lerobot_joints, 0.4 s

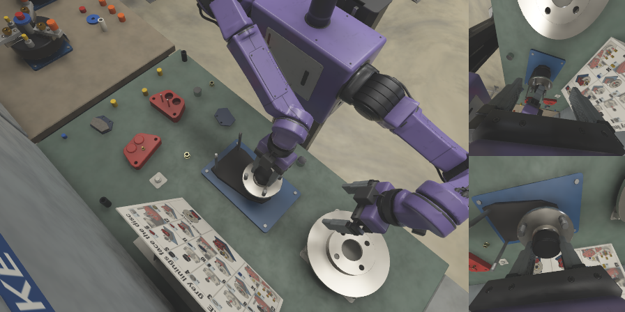R joints 134 -15 66 91 -39 -71 110, 378 157 143, 27 1 -96, -3 100 0, 48. L joints 148 102 62 121 -13 -130 -1, 352 353 255, 9 -46 -88, 98 18 1, 94. Torso joints 706. Base. Camera 676 293 888, -34 -28 -90, -71 70 5
{"right_j1.pos": 134.4, "right_j2.pos": -15.5, "right_j3.pos": 65.9, "right_j4.pos": 91.3, "right_j5.pos": -38.7, "right_j6.pos": -71.4, "right_j7.pos": 110.4, "right_grip.pos": 51, "left_j1.pos": 148.3, "left_j2.pos": 102.3, "left_j3.pos": 62.1, "left_j4.pos": 120.5, "left_j5.pos": -13.1, "left_j6.pos": -129.9, "left_j7.pos": -0.8, "left_grip.pos": 100, "t1.pos": 705.6, "forward.pos": 0.0, "left.pos": 0.0, "turn_left.pos": 0.0}

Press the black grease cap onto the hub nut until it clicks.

{"right_j1.pos": 133.7, "right_j2.pos": -16.1, "right_j3.pos": 65.1, "right_j4.pos": 91.3, "right_j5.pos": -39.6, "right_j6.pos": -70.1, "right_j7.pos": 110.5, "right_grip.pos": 51, "left_j1.pos": 148.3, "left_j2.pos": 101.9, "left_j3.pos": 61.9, "left_j4.pos": 120.0, "left_j5.pos": -13.0, "left_j6.pos": -129.9, "left_j7.pos": -1.1, "left_grip.pos": 100, "t1.pos": 704.4, "forward.pos": 0.0, "left.pos": 0.0, "turn_left.pos": 0.0}
